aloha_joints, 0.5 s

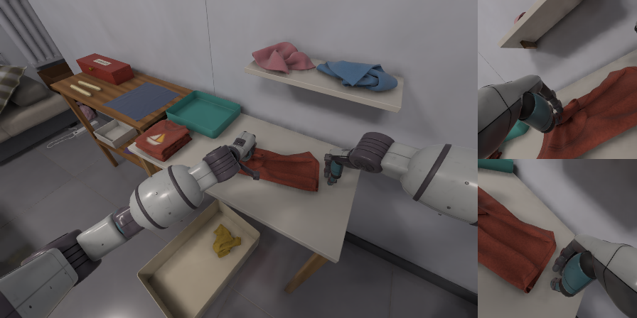R joints 95 54 -88 107 44 -62 65, 729 -227 776, -11 -1 -99, 99 0 -11, 15, tips 21 40 153, 30 76 155, 6 76 155. L joints 51 33 -42 114 -2 -61 48, 754 94 808, 42 -5 -91, -90 11 -42, 0, tips 22 -54 151, 33 -69 154, 6 -66 152. Torso joints 430. Base. Head 12 48. Camera 216 16 1381, 65 14 -74, 21 -98 0
[0.897, 0.576, -0.728, 1.994, -0.029, -1.066, 0.842, 0.00, 0.022, -0.054, 0.151, 0.033, -0.069, 0.154, 0.006, -0.066, 0.152, 1.660, 0.941, -1.541, 1.865, 0.761, -1.090, 1.126, 0.13, 0.021, 0.040, 0.153, 0.030, 0.076, 0.155, 0.006, 0.076, 0.155, 0.430, 0.000, 0.000, 0.000, 0.209, 0.837]

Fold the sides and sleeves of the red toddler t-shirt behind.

[0.897, 0.576, -0.728, 1.994, -0.029, -1.066, 0.842, 0.00, 0.026, -0.081, 0.138, 0.029, -0.048, 0.145, 0.007, -0.059, 0.149, 1.667, 0.909, -1.518, 1.840, 0.733, -1.124, 1.174, 0.27, 0.021, 0.031, 0.153, 0.030, 0.084, 0.155, 0.006, 0.085, 0.155, 0.430, 0.000, 0.000, 0.000, 0.209, 0.838]
